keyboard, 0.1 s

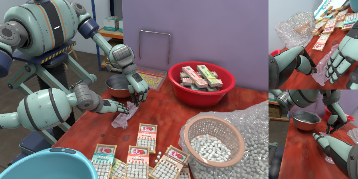R -128 574 649, -21 96 19, 83 7 56, 29, tips 56 104 75, 27 143 97, 4 153 103, -18 145 97. L 12 534 693, 0 100 0, -72 0 70, 0, tips 14 -38 125, 17 -50 125, 7 -45 63, -10 -43 55. Camera 575, 0 55 83, 100 0 0

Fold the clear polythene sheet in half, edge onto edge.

R> x2
